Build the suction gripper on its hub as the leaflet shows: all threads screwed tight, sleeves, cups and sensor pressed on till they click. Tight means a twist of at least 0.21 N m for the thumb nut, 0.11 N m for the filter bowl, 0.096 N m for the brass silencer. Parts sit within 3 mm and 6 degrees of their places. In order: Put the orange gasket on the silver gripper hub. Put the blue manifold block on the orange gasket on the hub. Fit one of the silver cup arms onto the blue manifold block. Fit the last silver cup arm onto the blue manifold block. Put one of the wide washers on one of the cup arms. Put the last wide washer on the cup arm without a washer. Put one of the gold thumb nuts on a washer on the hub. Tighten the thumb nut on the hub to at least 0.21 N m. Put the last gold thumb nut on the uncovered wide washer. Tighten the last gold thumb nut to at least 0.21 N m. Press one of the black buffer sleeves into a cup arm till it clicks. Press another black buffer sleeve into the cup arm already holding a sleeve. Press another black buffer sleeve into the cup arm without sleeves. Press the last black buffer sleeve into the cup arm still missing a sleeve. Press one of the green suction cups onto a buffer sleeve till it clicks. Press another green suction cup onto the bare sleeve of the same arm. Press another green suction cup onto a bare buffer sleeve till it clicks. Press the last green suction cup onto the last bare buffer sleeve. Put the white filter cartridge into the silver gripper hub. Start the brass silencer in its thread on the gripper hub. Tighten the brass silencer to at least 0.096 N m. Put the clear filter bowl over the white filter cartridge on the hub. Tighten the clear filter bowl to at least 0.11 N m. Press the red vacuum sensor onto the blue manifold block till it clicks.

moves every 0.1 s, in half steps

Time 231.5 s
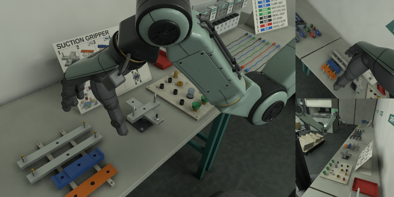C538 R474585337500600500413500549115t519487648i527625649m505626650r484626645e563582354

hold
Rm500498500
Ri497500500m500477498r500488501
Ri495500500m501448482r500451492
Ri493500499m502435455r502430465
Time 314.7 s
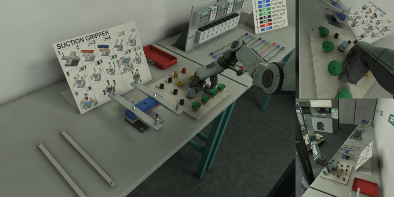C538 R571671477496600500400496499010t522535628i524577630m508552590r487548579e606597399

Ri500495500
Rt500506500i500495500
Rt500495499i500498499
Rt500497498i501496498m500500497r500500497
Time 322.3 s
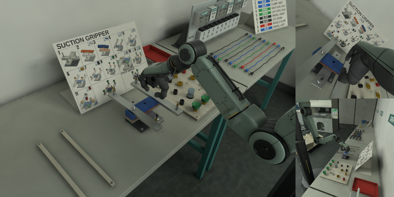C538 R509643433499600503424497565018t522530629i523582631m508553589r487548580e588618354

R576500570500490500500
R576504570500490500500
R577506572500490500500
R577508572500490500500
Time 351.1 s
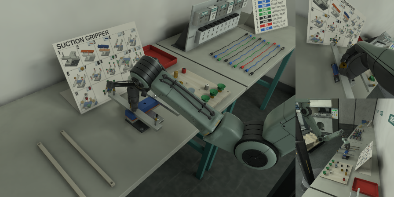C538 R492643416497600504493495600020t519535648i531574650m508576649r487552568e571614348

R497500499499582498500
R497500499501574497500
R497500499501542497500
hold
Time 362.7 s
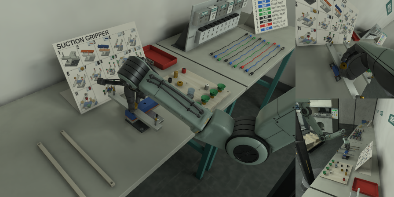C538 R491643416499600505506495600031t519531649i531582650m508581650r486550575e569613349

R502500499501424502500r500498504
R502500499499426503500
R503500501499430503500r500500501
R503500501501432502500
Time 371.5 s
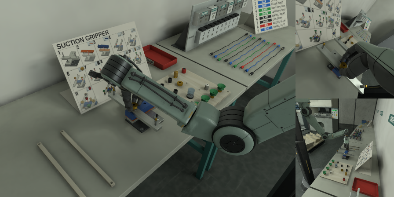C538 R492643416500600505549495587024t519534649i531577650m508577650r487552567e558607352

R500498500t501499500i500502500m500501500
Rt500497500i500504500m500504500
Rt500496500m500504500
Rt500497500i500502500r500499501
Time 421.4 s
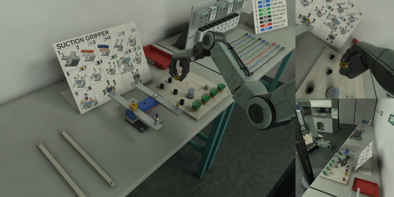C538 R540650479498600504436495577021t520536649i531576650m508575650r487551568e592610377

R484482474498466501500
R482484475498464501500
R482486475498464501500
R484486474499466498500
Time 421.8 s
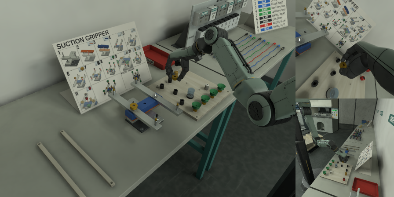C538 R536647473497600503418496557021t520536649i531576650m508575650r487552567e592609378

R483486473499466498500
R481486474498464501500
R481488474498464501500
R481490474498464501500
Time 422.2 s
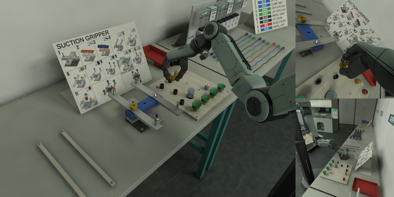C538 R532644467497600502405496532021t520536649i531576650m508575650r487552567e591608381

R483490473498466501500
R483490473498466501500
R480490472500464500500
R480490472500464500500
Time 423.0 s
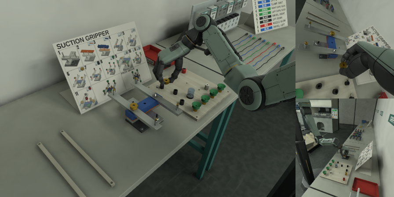C538 R524640455496600501402496479021t520536649i531576650m508575650r487552567e586603388

R480492472500466500500
R480492472498466501500
R482494471498464501500
R482494471500464500500
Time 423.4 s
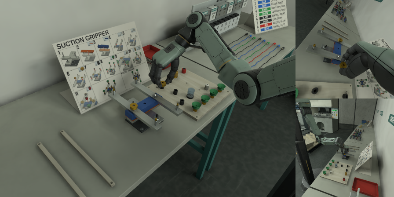C538 R520639449496600500410496456021t520536649i531576650m508575650r487552567e582599390

R480492472499468498500
R479494468499470498500
R478494467500476500500
R478498467500482500500
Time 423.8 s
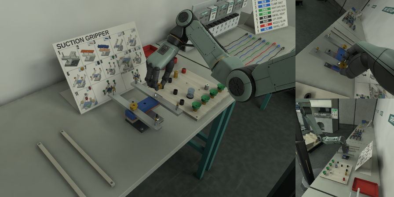C538 R515638442497600499423497436021t520536649i531576650m508575650r487552567e577597391

R483500473498490501500
R490502481498496501500
R495506491
R499508498
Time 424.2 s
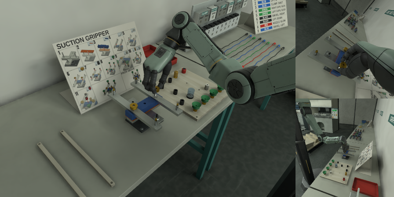C538 R513639438496600498426496433021t520536649i531576650m508575650r487552567e575598390

R500506500
R500504500
hold
R500500500
hold
Rt499512497i499495499m499493497
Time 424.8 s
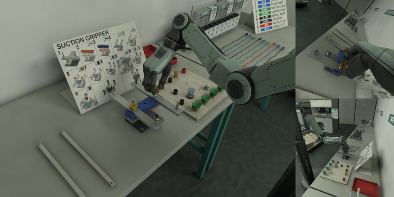C538 R513640438496600498425496433021t520536649i531576650m508575650r487552567e575598389

hold
hold
R500500500501500502500
R500502500502500504500
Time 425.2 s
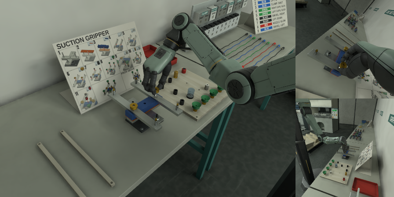C538 R513640438496600498426496433021t519536649i531576650m508575650r487552567e575598389

R502504499502500504500
R502504499
R500504500
R500506500
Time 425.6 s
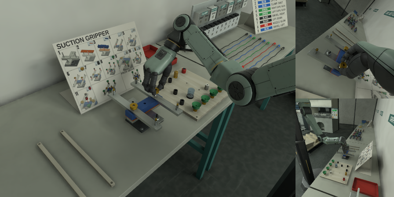C538 R513641439494600499426495433021t519536649i531576650m508575650r487552567e576599389

R500508500
R502510499500506500500
R502508499500534500500
R501504497500566500500
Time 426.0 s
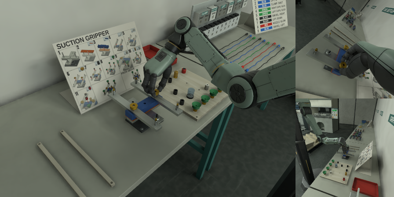C538 R513642439494600500422495437021t519536649i531576650m508575650r487552567e578601386

R501500497500580500500
R501500497503582501500
R499500498503584501500
R499500498500580500500
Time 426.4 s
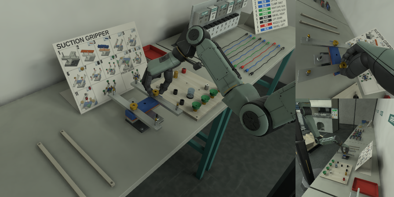C538 R513643438496600503400496501021t518536649i531576650m508575650r487552567e586612370

R499500498500574500500
R499500498503572501500
R499500498503570501500
R499500498502568499500
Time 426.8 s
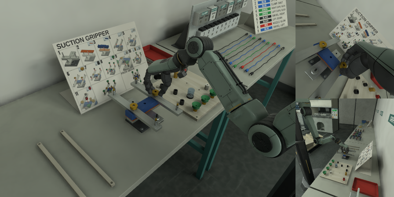C538 R513643438498600505415495553021t518536649i531576650m508575650r487552567e589617358

R499500498502568499500
R499500498502566499500t502512496
R499500498502566499500
R499500498501568497500
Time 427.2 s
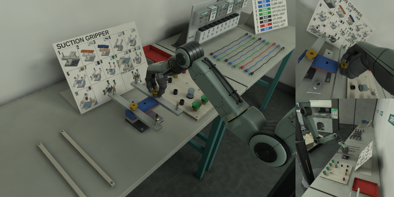C538 R513643438500600505453495588021t518536648i531576650m508575650r487552567e587618352

R497500499499568498500
R497500499499570498500
R497498499501574497500
R497500499501576497500
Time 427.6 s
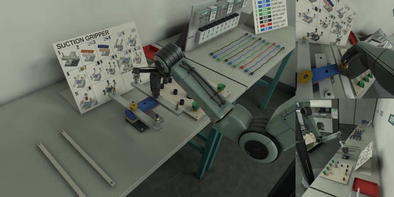C538 R513643438503600504505495600021t518536648i531576650m508575650r487552567e578615354

R498500501499580498500
R498498501499580498500
R498498501499550498500
hold
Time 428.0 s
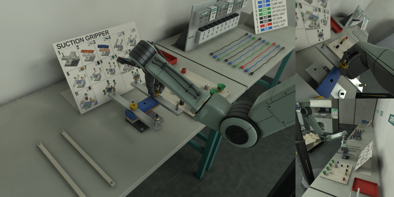C538 R512643438504600503554495584021t518535648i531576650m508575650r487552567e566609360

R500498500499502498500
hold
Rt502510498i500496499m500495498
Rt501503500i500499500m500498500
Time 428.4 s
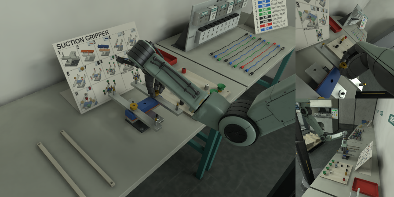C538 R512643438505600503555495584021t518535648i531576650m508575650r487552567e565608361

Rt500499500i500501500m500501500
hold
Ri500501500m500501500
Rt500499500i500501500m500501500
Rt500497500i500503500m500503500
Rt500496500i500504500m500504500
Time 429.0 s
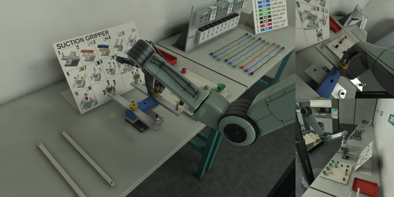C538 R512643438505600503554495584026t518532648i531578650m508577650r487552567e565608361

Rt500497500i500504500m500504500r500499502
Rt501500500m500503500r500498506
R499500498500494500500r500497508
R500500500498464501500r500498508
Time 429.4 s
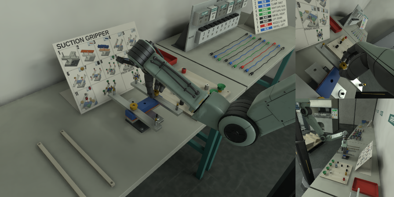C538 R512643438505600503553495585032t518530648i531582650m508582650r487549573e565609360

R502500499498430501500r500499506
R505498497500418500500r500500504
R506498499501420502500
R503498501501422502500
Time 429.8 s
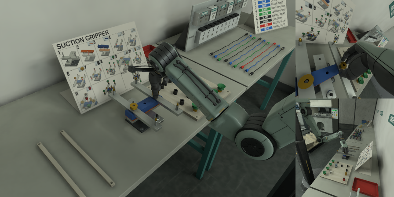C538 R513643437504600504507496600032t519531648i531582650m508582650r487548579e578615354

R501500502501428502500r500500501
R501500502501432502500
R503500501501432502500
R504500500501432502500
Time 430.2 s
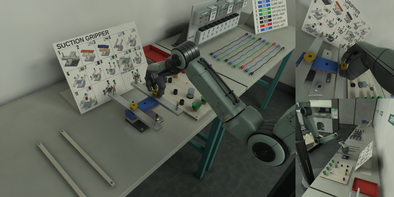C538 R513643438501600505448496585032t519531648i531582650m508582650r487548580e587618353

R503498501499434503500
R501498502498434501500
R501500502498432501500
R501500502499430503500
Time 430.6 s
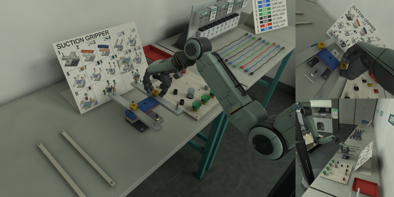C538 R513643438499600505413496549032t519531648i531582650m508582650r487548580e589617358

R502498504499430503500
R502498504498426501500
R501500502500420500500i500499500m500499500
R499500503500416500500t501503501i500495500m500495500
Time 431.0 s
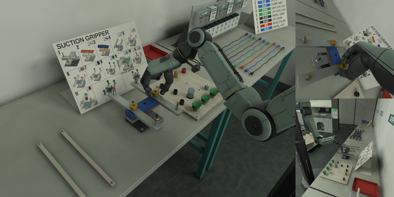C538 R513643438496600504400496502032t519531648i531582650m508582650r487548580e586612371

R500498504497414499500t501507501m500494500
R500496504497424499500t501504500i500494500m500494500
R499496503498444501500t500506500i500497500m500494500
R500498500497482499500t500503499i499497499m500499499
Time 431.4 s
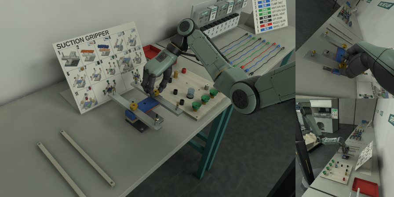C538 R513643439494600501418495443022t520535649i531578651m508575650r487548580e578602385

R501498497499536498500t500507498i499495498m500498498r500500498
R503500496500574500500t501511497i499493498m500497498r500500496
R503498496500584500500t502512496m500496498
R503498496500584500500t503512497r500500496
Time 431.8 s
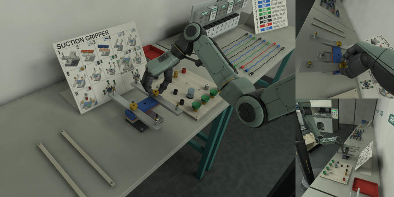C538 R513643438495600502403496475020t518537648i531577650m508575649r487549577e584609375

R500500496501582502500i498493498m500495498r500500497
R500498496503576501500r500500497
R500498496502572499500r500500497
R498498496500570500500
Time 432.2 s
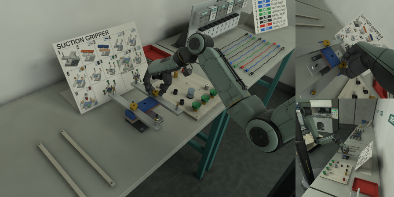C538 R513643438498600504408496540020t518537648i531578650m508575649r487549573e588616361

R498498496503568501500t504511498r500501497
R498498496503568501500
R498498496502568499500
R497498499502568499500m500496499r500501498
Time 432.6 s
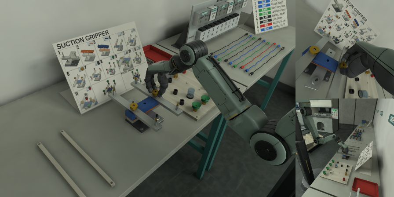C538 R513643438500600505440496580020t518537649i531578650m508575649r487549570e588618353

R497498499502566499500
R496498497500568500500
R496500500500572500500t504511497i499492498r499502499
R496500500501574497500
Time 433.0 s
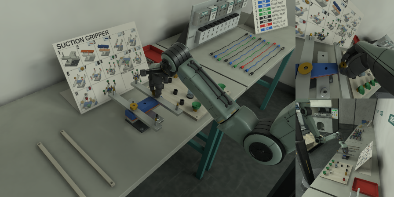C538 R513643438502600504488496599020t518537649i531577650m508574650r487551568e582616353

R496498500501578497500
R494498501499580498500t504510497i499493498
R496498502499568498500t502505499i500497499m500498499
R496498502502550499500t500500501i500501500m500501500
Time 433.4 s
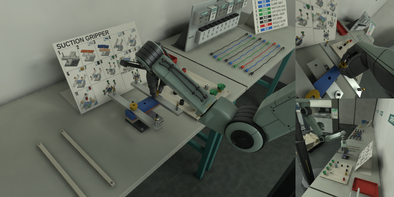C538 R513643437504600502543496590020t518536649i531577650m508574650r486552567e568610359

R496498500502530499500t500499500
R497498499m500501500
Rt501500499i500501500m500501500
Rt501499500i500503500m500502500
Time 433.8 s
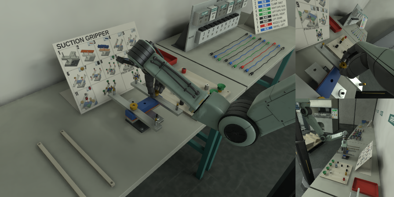C538 R512643437505600502555495584023t518535649i531578650m508576650r486552567e565608361

Rt501494500i500506500m500506500r500499502
Rt501494500i500504500m500506500r501497506
Rt501496500i500501500m500504500r501497508
R500500500500474500500t501500500m500501500r501498508
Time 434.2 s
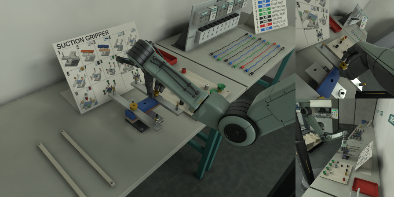C538 R512643437505600502554495584035t519529649i531583650m508582650r487549573e565608361

R502500499500438500500r500499506
R504500498500420500500
R506498499500418500500r500500502
R504500500501422502500
